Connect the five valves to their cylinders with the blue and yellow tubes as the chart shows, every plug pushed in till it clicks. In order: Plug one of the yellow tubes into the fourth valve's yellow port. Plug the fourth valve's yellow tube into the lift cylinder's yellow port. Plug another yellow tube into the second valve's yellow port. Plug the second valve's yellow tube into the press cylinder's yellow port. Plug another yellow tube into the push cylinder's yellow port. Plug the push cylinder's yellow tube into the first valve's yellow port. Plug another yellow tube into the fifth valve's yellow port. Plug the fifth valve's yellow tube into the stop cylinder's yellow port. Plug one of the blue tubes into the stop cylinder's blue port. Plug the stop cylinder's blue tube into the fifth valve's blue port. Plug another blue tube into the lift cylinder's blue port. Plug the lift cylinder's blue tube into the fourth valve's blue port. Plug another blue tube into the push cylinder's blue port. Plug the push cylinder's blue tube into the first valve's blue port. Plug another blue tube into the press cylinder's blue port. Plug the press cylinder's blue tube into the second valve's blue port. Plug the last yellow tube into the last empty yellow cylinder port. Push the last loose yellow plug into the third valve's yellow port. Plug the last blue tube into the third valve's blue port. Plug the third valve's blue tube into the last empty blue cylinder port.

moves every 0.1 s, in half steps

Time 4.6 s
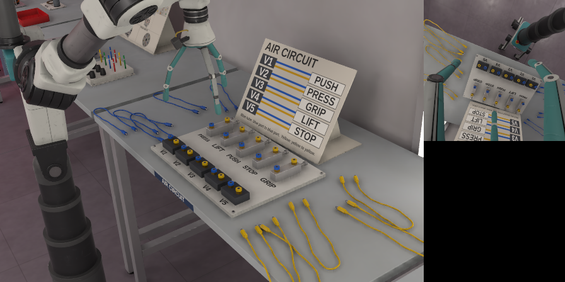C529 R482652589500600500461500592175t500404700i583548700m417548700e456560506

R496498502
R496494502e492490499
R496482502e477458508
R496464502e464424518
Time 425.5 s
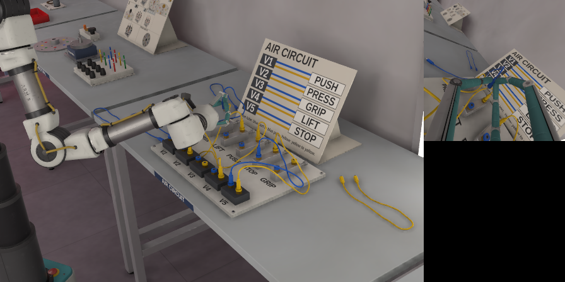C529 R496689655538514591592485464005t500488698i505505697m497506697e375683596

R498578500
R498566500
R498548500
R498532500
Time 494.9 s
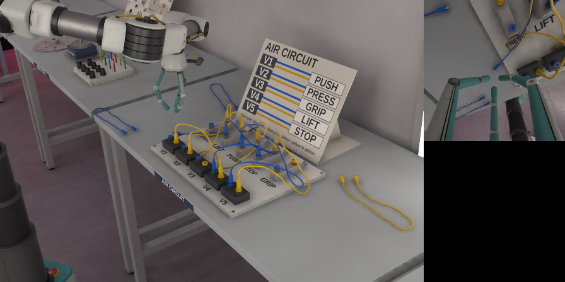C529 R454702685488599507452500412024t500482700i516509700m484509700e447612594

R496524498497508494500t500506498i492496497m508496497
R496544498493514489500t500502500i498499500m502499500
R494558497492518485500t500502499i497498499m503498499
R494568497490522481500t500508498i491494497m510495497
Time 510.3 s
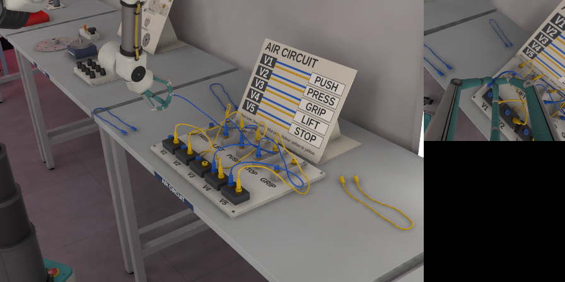C529 R449689665538573557577509437005t500488698i505506697m497506697e441551600

R492504483521526460500t500528488i472481484m527480484
R490506485519526460500
R489506487519526458500
R489506487517528458500
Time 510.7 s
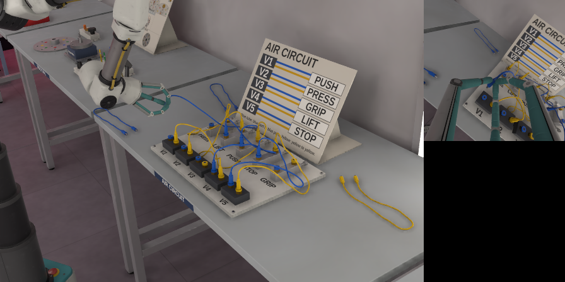C529 R450689663560557557569501427005t500489698i505506697m497506697e446574590

R491506489515528457500t500525490i476482486m524482486
R489506489515526457500
R489508491513526457500t500519493i482486490m517485490
R491508493511526457500t500521492i481485489m519484489
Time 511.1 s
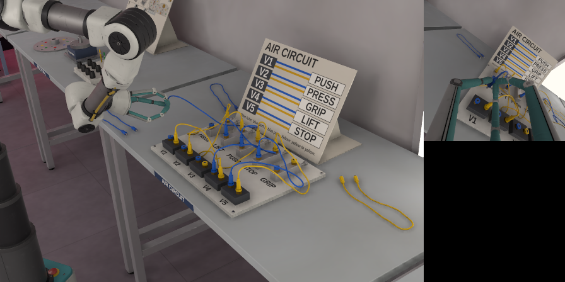C529 R450689660579536551556493418005t500489698i505506697m497506697e441605576

R491512495509524459500t500519493i482486491m517485491
R492518497506520462500
R492538497503514472500
R494562499502508484500
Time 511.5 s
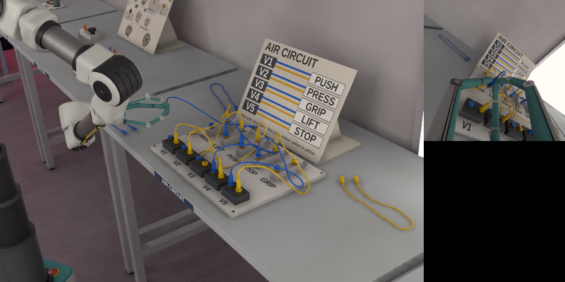C529 R450691659590516541544485411005t500488698i505506697m497506697e430630570

R496572500
R498568502
R498554500
R498540500
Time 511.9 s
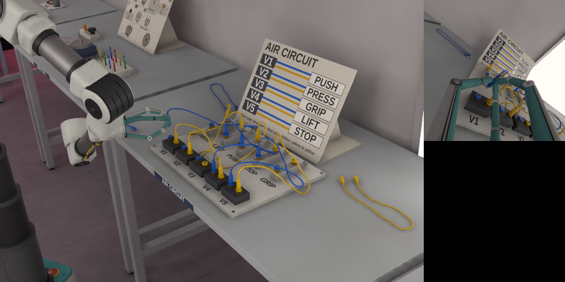C529 R450702659591513540542484410005t500488698i505506697m497506697e424640571

R498524500
hold
hold
hold
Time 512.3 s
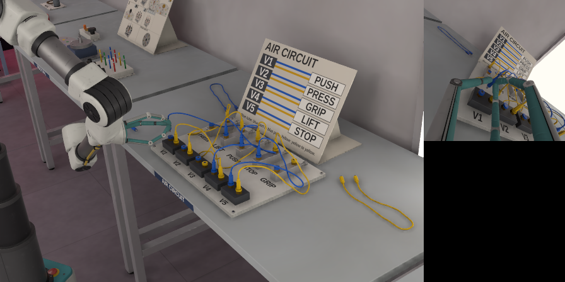C529 R450705659591513540542484411005t500488698i505506697m497506697e423641571

hold
R496502502
R494506501500500502500
R492510501500500504500
R492510499502500504500
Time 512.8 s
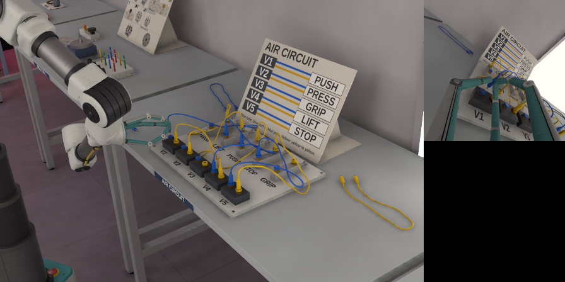C529 R450706659591514540542485411005t500488698i505506697m497506697e423642571

R492512499502500504500
R494512499
R498510502
R504508502500498502500
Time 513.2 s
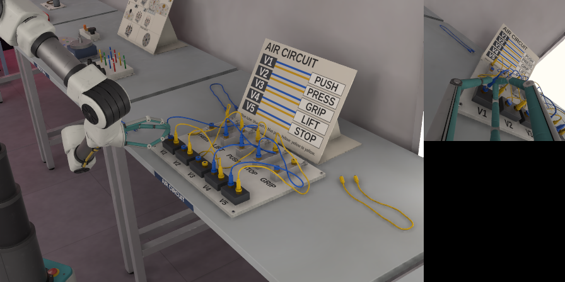C529 R449708659590515540542486410005t500488698i505506697m497506697e422643571

R506506503
R508504503
R504504502500500500500
R500506500i481486489
